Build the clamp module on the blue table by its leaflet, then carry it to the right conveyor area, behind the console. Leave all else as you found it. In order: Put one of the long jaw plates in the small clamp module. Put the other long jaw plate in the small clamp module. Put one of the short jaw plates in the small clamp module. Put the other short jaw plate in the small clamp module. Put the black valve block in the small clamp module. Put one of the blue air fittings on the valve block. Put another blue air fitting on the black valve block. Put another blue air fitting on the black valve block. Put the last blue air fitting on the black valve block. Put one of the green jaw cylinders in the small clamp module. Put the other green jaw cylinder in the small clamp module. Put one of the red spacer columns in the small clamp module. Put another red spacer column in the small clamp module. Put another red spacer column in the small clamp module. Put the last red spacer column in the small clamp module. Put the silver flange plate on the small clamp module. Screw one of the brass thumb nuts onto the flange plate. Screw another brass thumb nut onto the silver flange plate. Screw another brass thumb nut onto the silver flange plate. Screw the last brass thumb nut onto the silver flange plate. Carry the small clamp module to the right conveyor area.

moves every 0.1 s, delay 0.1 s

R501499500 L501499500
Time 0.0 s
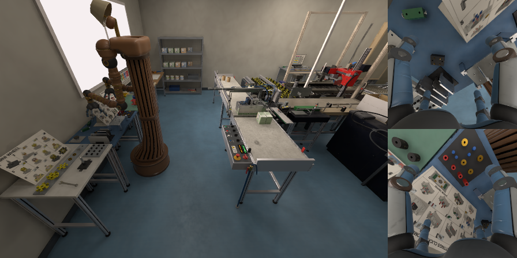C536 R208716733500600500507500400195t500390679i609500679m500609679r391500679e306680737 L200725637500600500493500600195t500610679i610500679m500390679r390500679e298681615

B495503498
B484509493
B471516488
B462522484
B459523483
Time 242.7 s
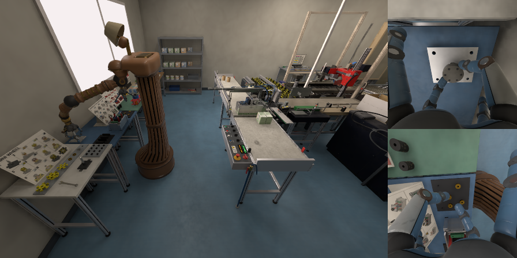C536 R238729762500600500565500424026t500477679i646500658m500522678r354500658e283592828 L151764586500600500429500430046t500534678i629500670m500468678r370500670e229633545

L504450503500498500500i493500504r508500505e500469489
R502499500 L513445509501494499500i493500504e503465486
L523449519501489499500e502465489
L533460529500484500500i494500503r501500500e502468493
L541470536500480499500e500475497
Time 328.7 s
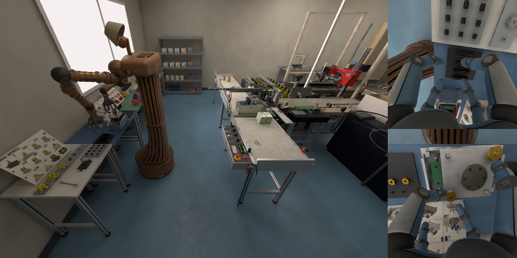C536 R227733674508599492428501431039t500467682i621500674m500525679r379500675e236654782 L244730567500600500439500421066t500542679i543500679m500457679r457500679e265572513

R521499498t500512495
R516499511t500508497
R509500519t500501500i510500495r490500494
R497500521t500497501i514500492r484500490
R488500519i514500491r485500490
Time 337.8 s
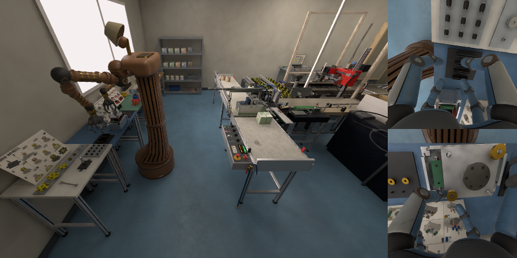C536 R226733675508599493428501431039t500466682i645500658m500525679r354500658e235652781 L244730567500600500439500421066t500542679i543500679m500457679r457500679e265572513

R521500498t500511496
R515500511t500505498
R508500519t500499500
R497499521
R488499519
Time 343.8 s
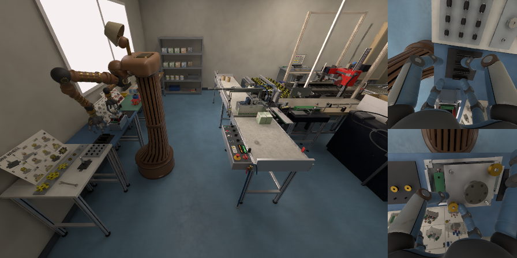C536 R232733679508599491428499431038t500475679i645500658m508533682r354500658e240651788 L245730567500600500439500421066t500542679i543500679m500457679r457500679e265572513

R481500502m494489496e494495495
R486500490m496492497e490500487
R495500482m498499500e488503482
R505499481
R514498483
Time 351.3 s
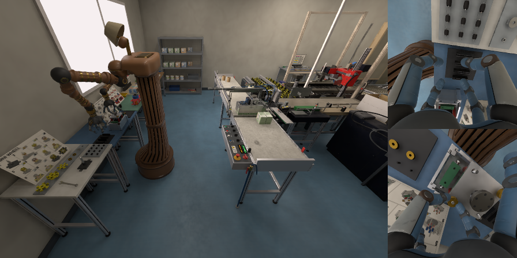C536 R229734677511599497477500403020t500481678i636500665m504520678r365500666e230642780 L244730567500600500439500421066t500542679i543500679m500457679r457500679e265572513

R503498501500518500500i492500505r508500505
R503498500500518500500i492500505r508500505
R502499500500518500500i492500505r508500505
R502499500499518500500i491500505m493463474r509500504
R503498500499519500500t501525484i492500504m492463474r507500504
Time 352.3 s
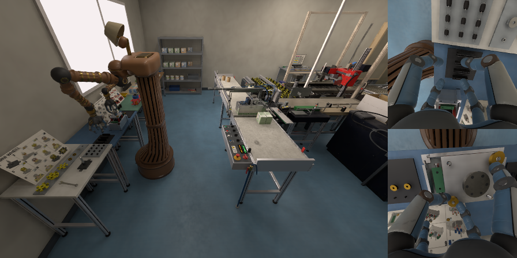C536 R229734677507599492420501439020t500481678i616500677m506520678r384500677e239653786 L244730567500600500439500421066t500542679i543500679m500457679r457500679e265572513

R502498499500519501500t502525484
R500499501500519500500t502524484
R499499502500518500500t502524484
R499498503500517501500t502524484m488463473e507508502
R499498503500511501500t502524484m487463473
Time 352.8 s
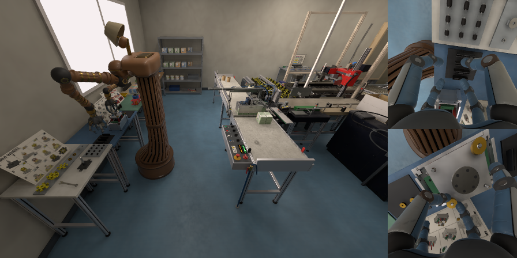C536 R230734676504599489405501470018t500482677i616500677m505519678r384500677e244660787 L245730567500600500439500421066t500542679i543500679m500457679r457500679e265572513

R501500502500497500500t502523485
Rt502523485m487465474
Rt502522486m490465474
Rt503521486
Rt503521486
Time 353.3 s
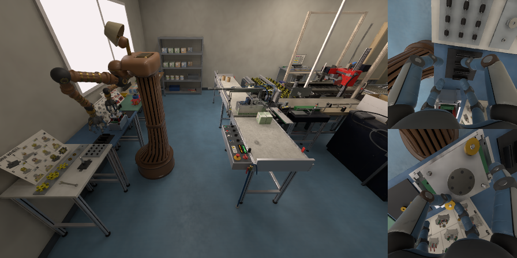C536 R230734675504599488405500470015t500484676i616500677m501519678r384500677e243660786 L244730567500600500439500421066t500542679i543500679m500457679r457500679e265572513

Rt502521486
R501499501500500500500t502521486
Rt502521486
Rt503520487m493466475
R500499506t503519487
Rt502516489m497471480
Rt501507496m497488493
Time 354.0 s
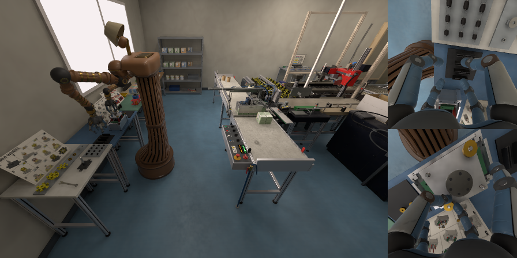C536 R231734674504599487405500470011t500486675i616500677m499516676r384500677e243660786 L244730567500600500439500421066t500542679i543500679m500457679r457500679e265572513

Rt500499500m500501500
Rt500498500m498502500
Rt500498500m498501500
Rt500498499m497501499
Rt500496500i502500499m496503499r498500499
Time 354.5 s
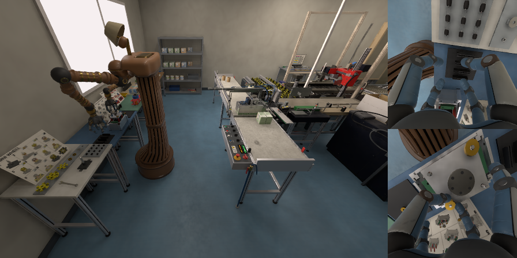C536 R230734675504599487404500470019t500482676i616500677m502521678r384500677e243660786 L244730567500600500439500421066t500542679i543500679m500457679r457500679e265572513

Rt500492501i516500492m496506500r484500491
Rt500492503i519500489m497507501r480500489
Ri516500490m499506501r480500488
Ri511500491m501503501r485500489
Ri512500491m501500501r490500492
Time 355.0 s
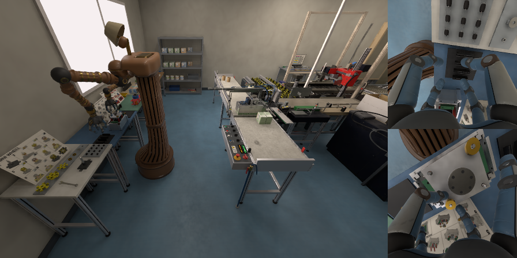C536 R230734675504599488405500470035t500473678i636500666m499528678r360500663e243660786 L244730567500600500439500421066t500542679i543500679m500457679r457500679e265572513

Rr495500496
Ri506500495r495500496
R501500501500499500500t500499501
R499499506501485501500i502500498
R496498511502468501500t500498501i503500497r498500498
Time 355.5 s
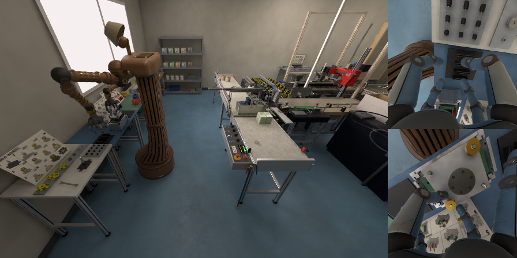C536 R230734676505599489408500461035t500473679i644500660m499528679r356500659e242657786 L245730567500600500439500421066t500542679i543500679m500457679r457500679e265572513

R496498509501460501500e480468497
R498499504500458500500t500500499e479470492
R500499501500457499500e479473488
R502499500500457499500
R501499500500458500500
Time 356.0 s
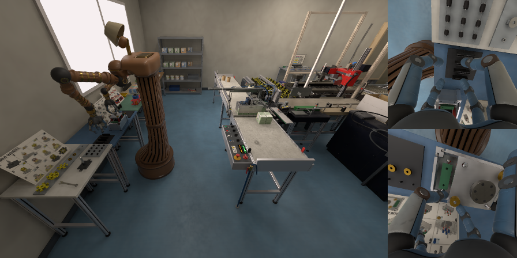C536 R229734678511599497466501406036t500472678i644500660m499528679r356500659e231642782 L244730567500600500439500421066t500542679i543500679m500457679r457500679e265572513

R501499500500459500500
R501499501500473500500
R501499501500490500500m501500499
Re498497498
hold
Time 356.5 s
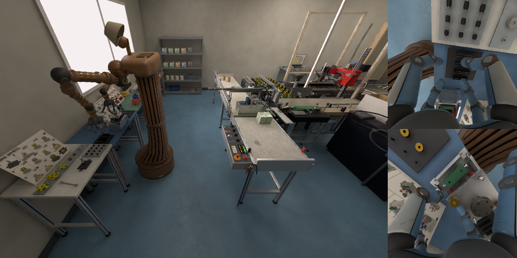C536 R229733678511599502507501400037t500472678i644500660m500529679r356500659e226636777 L244730567500600500439500421066t500542679i543500679m500457679r457500679e265572513

Rt500501501i502500498r498500498
Rt500504500
R501500500t500505500m501500500
Rt500505500i503500497
Rt500504500
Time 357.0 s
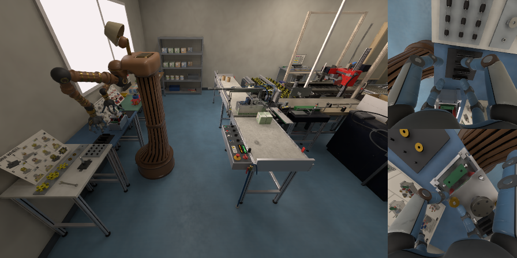C536 R229734678511599502506501400032t500477679i642500661m500529679r357500660e226636777 L244730567500600500439500421066t500542679i543500679m500457679r457500679e265572513

Rt500505500
Rt500505500
Rt500505500m499500500
Rt500505500
Rt500503499m500496499
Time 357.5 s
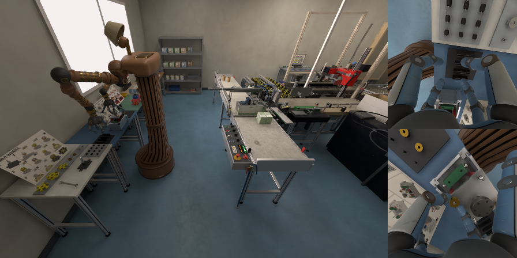C536 R229734678511599502506501400026t500483679i642500661m500529679r357500660e226636777 L244730567500600500439500421066t500542679i543500679m500457679r457500679e265572513

Rt500512492i501500499m500481491r501500500
Rt500521485i498500502m500468481r504500503
Rt500525482i494500505m500464476r507500506
Ri493500505r506500504
Ri492500506m500465477r505500503
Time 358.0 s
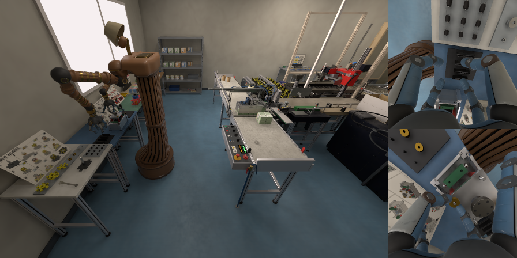C536 R228734678511599502506501400020t500486677i636500666m500526677r366500667e226636777 L244730567500600500439500421066t500542679i543500679m500457679r457500679e265572513

Ri494500504r504500503
Ri494500504r508500505
hold
R502498501500501500500i495500503r503500502
R502498501500506500500r503500502
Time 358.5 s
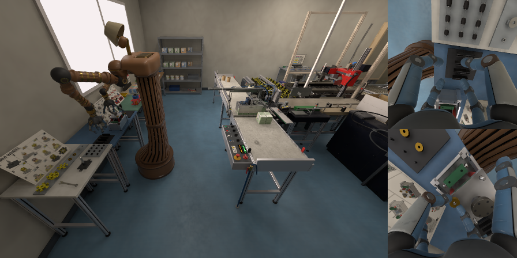C536 R228734678511599502506501400020t500486677i628500672m500526677r374500673e226636777 L244730567500600500439500421066t500542679i543500679m500457679r457500679e265572513

R501498501500513500500
R501498501499516500500i497500501r501500500
R502498501499517500500
R501498501500517500500t500524484i497500502m496464477r501500500e505506505
R501498500500517500500i495500502r504500502
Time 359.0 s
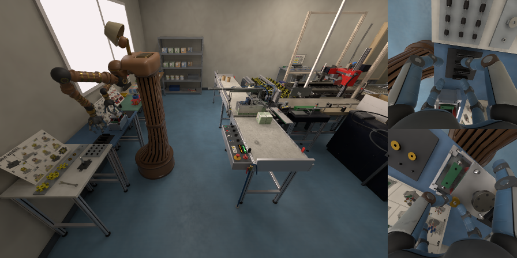C536 R228734678511599498477501403020t500486677i623500674m505525677r376500673e229640780 L244730567500600500439500421066t500542679i543500679m500457679r457500679e265572513

R502498500500517500500m492464476r505500502
R502498500500517500500i498500501r504500502
R502498500499512500500t501524484i497500501m488465476r504500501
Rt501523484m486465476r504500501
hold
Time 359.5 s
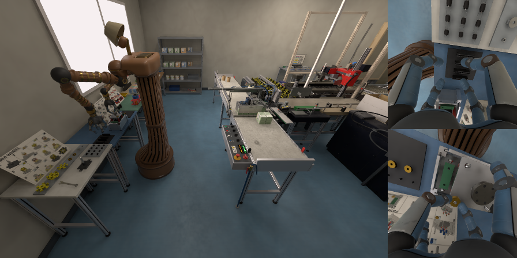C536 R228734678511599496456501410019t500486677i616500677m509525677r383500676e232644783 L244730567500600500439500421066t500542679i543500679m500457679r457500679e265572513

Rt502523484m484465476r501500501
Rt502523484
Rt502523485m483465476
Rt502520487m490467478
R501497500500501501500t501509495m496486493
Rt500499500m500501500
R501497499t500499500
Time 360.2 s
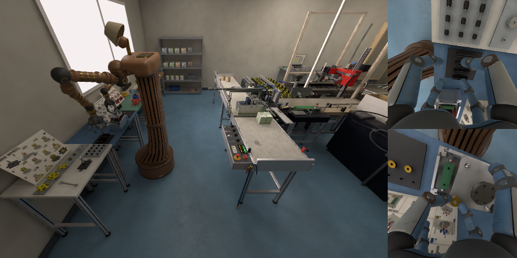C536 R228734678510599496456501410021t500485678i615500677m510525677r384500677e232644782 L244730567500600500439500421066t500542679i543500679m500457679r457500679e265572513

R502496500t500499500m499502500
R502488501t500499499m499502500
R501479502t500498499m500504500
R501479511499494501500t500494499i507500497m498503500r493500496e500482510
R503485523498486503500t500491501i518500490m495501501r483500491
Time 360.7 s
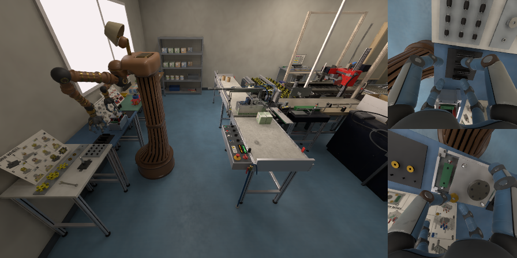C536 R229726680509599496459500409030t500480677i617500676m508529677r383500677e232639785 L245730567500600500439500421066t500542679i543500679m500457679r457500679e265572513

R505497537498478505500i520500488m494499501r481500489
R506509547498472506500t500495501i518500488m495498501r482500488
R506516552499469507500i513500491m497499501r486500490e528478539
R506519552499469508500i509500493m498499500r490500492e528475534
R506523550500469508500i505500496r494500495
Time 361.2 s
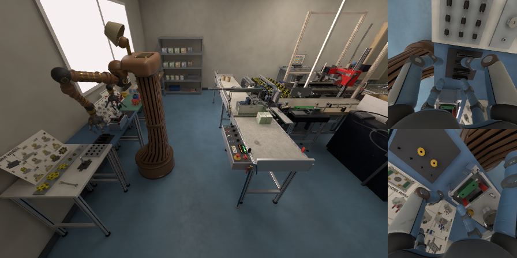C536 R231732704499600495511495401037t500472679i644500660m501528679r357500660e246627805 L245729567500600500439500421066t500542679i543500679m500457679r457500679e265572513

R506527550501469507500i502500498m499500500
R505534545502473506500i504500496
R504541538502477506500i503500497r499500499
R503544524501486504500i504500497
R502542510500495501500i504500496
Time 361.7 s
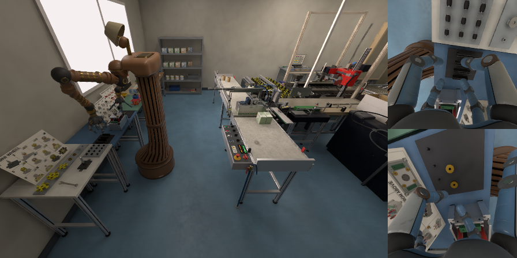C536 R233752726491599494555500417037t500472679i644500660m500528679r355500658e257625815 L245729567500600500439500421066t500542679i543500679m500457679r457500679e265572513

R501534502i502500498
R501524499
R502513499
hold
hold
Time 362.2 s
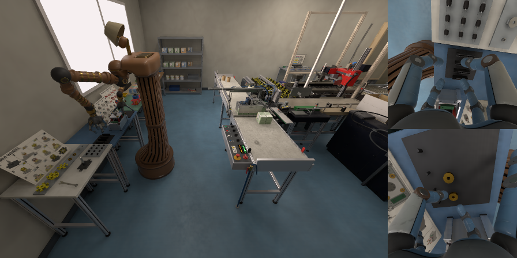C536 R233764726491599494556500417037t500472679i646500658m500528679r354500658e258633813 L244730567500600500439500421066t500542679i543500679m500457679r457500679e265572513

hold
hold
hold
R500500500
R500500499
hold
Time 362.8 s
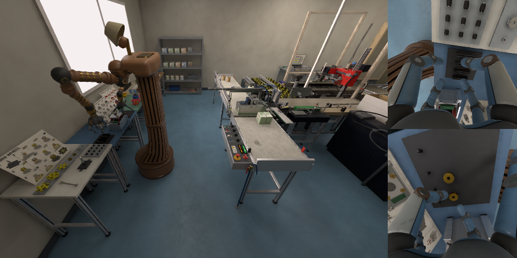C536 R233764726491599494556500417037t500472679i646500658m500528679r354500658e258634813 L244730567500600500439500421066t500542679i543500679m500457679r457500679e265572513

R501499500
hold
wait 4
R501508500
R501516499
R501517499
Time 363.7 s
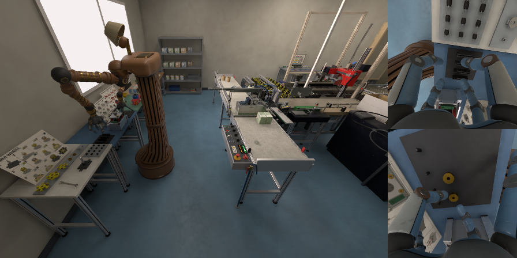C536 R233768726491599494556500417037t500472679i646500658m500528679r354500658e258636812 L245730567500600500439500421066t500542679i543500679m500457679r457500679e265572513

R501514500
R502507500
R501502501
hold
R501499500
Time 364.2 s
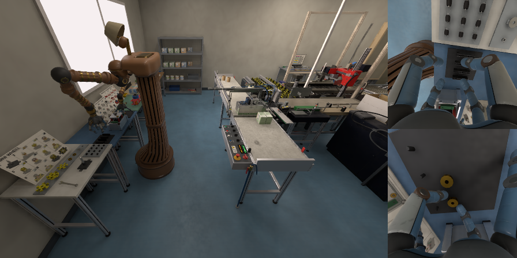C536 R233772726491599494556500417037t500472679i646500658m500528679r354500658e258639811 L245730567500600500439500421066t500542679i543500679m500457679r457500679e265572513

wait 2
Rt500504500m500495500
hold
Rt500504500m500495500
Rt500504500m500495500
Rt500504500m500495500
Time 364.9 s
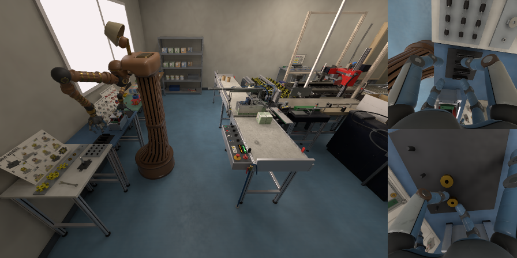C536 R233771726491599494556500417028t500476679i646500658m500524679r354500658e258639811 L244730567500600500439500421066t500542679i543500679m500457679r457500679e265572513

Rt500504500m500494499
Rt500502499m500496498
Rt500506496i495500504m500490494r505500504
Rt500510494i493500506m500484491r508500506
Ri492500506m500484491r508500506
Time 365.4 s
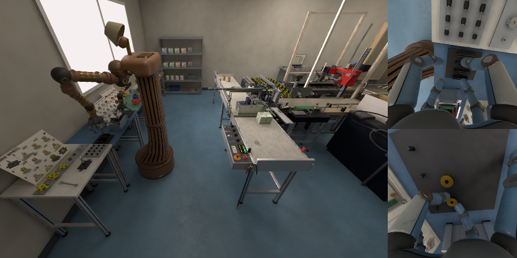C536 R233772726491599494556500417022t500479678i642500661m500520679r358500661e258639811 L244730567500600500439500421066t500542679i543500679m500457679r457500679e265572513

Rt500511495i492500506r508500506
Ri492500506r508500506
Ri492500505r508500505
Rt500510494i492500505r508500505
Ri492500505r508500505
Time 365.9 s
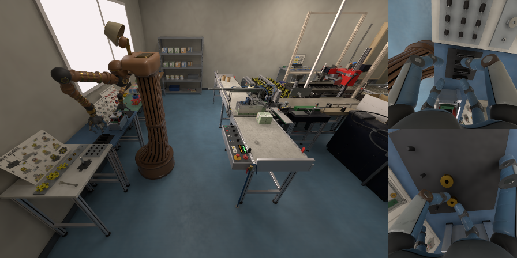C536 R233772726491599494556500417022t500479679i630500669m500520678r371500669e258639811 L244730567500600500439500421066t500542679i543500679m500457679r457500679e265572513

Ri492500505r508500505
R501494500500500501500i492500505r508500504
R501485500i491500505r509500504
R501474501
R501462500i495500502r504500502
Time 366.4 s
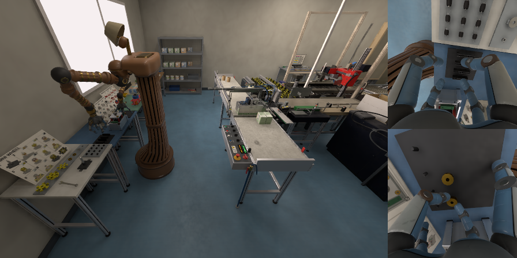C536 R233765726490599494556501417022t500479678i620500675m500520678r383500676e258635813 L244730567500600500439500421066t500542679i543500679m500457679r457500679e265572513

R501452499
R502444499i497500501
R504441493500495499500
R508443482501487499500
R512453469501479499500
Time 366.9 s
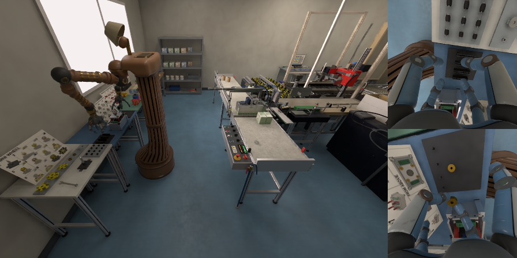C536 R234735722491599494563501422022t500479678i616500677m500520678r385500677e254611814 L245729567500600500439500421066t500542679i543500679m500457679r457500679e265572513

R516466458501471499500
R518477452501467499500
R519486451500466499500e454483450
R519492452500467499500e457490447
R519494453499467499500e463495446
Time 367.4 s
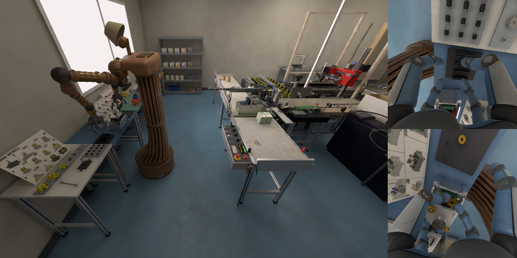C536 R243723696496600492596501473022t500479678i616500677m500520678r385500677e230600790 L244730567500600500439500421066t500542679i543500679m500457679r457500679e265572513

R518496456499469499500e468495450
R516499462498473500500e475497453
R512505473498481500500e483502466
R506512486499490500500e491511482
R503513496e496511494
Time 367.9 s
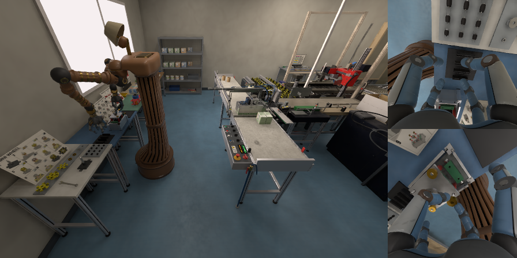C536 R250725678501600490599501516022t500479678i616500677m500520678r385500677e218601767 L245730567500600500439500421066t500542679i543500679m500457679r457500679e265572513

R502506501499499500500e500506500
hold
hold
hold
hold
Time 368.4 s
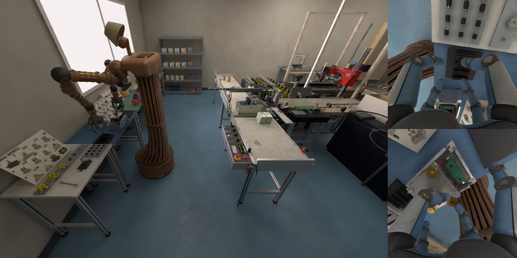C536 R250727678501599489599501517022t500479678i616500677m500520678r385500677e217603767 L245730567500600500439500421066t500542679i543500679m500457679r457500679e265572513

R501500501
R502500502
R502500502
hold
hold
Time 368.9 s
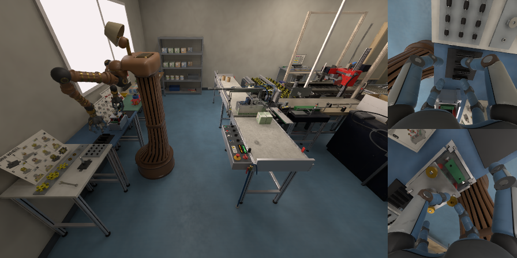C536 R251727678501599489599501517022t500479678i616500677m500520678r385500677e217603768 L244730567500600500439500421066t500542679i543500679m500457679r457500679e265572513

hold
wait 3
R502501501500500499500
R503503501
R503504501
R503504501
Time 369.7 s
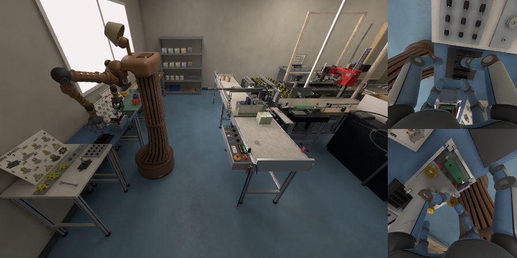C536 R251728678502599489599500517022t500479678i616500677m500520678r385500677e217604767 L244730567500600500439500421066t500542679i543500679m500457679r457500679e265572513

R503505501499500499500
R502505501
R501505502
R501505501
R501505501
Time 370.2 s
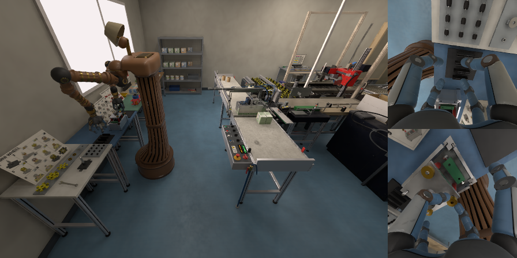C536 R252731678503599489599499517022t500479678i616500677m500520678r385500677e217607768 L244730567500600500439500421066t500542679i543500679m500457679r457500679e265572513

R501504501
R501503501
hold
hold
R502501501500513501500
R503501501501526501500
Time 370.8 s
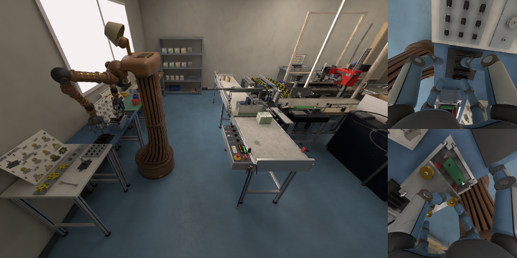C536 R252733678502599489599499514021t500479678i616500677m500520678r385500677e218611769 L245730567500600500439500421066t500542679i543500679m500457679r457500679e265572513

R503501501500538501500
R502501501500545500500
R502501501500543500500
R502501501500535501500
R501501501500520501500
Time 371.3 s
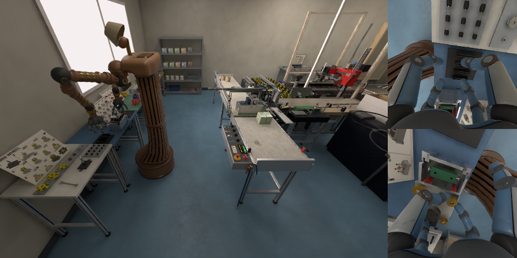C536 R252733677494599490583500444021t500479678i616500677m500520678r385500677e225632778 L245730567500600500439500421066t500542679i543500679m500457679r457500679e265572513

R501501501500507500500
hold
hold
R501500502t500505498m500492497
R500499500t500499500m500499500
R495499493m500501500
